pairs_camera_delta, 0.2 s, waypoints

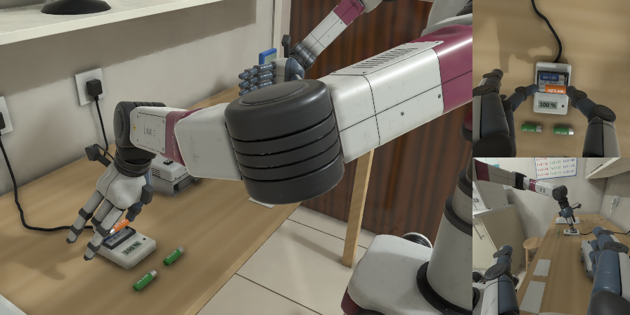R 86 -167 1013, -41 49 -77, -91 -20 35, 126, tips 0 -75 145, 23 74 147, 0 74 147, -23 74 147. L -222 122 786, -33 74 59, 55 -35 75, 45, tips 0 33 145, 23 -82 143, 0 -29 146, -23 -82 143. Camera 1280, 0 -88 -47

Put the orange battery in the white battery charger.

R: position x=+0 y=+0 z=+0 | L: position x=+1 y=+9 z=+4 grip=-15 thumb thumb_x=+0 thumb_y=-5 thumb_z=-1 index index_x=+0 index_y=+0 index_z=+0 middle middle_x=+0 middle_y=+8 middle_z=-1 ring ring_x=+0 ring_y=+0 ring_z=+0
